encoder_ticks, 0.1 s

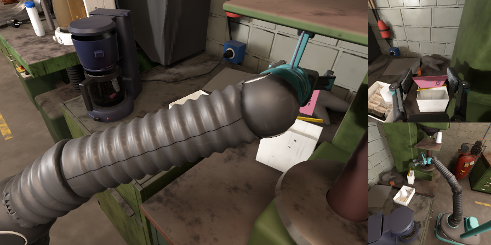R joints 35 17 56 61 55 120, 704 -244 1081, 96 20 -21, 21 -98 3, 75. Torso joints 129. Camera 236 -411 1306, 52 58 -62, 74 -67 -1
2442,2239,2680,2737,2671,3417,75,129

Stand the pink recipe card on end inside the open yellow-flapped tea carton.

2438,2236,2710,2728,2668,3414,69,129
